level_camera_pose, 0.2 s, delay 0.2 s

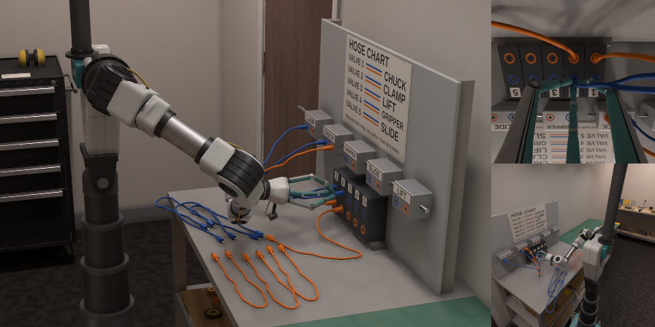R 259 921 2246, 95 17 28, -16 -49 85, 2, tips 0 -8 200, 3 9 199, -5 3 199. Base. Camera 1025, 0 34 94, 100 -1 0
R565730811595517528484451585002t500500500i500500500m500500500 B500500500

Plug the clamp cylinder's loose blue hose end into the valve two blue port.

R564731812595517528484451585007t500507496i514507498m497499500
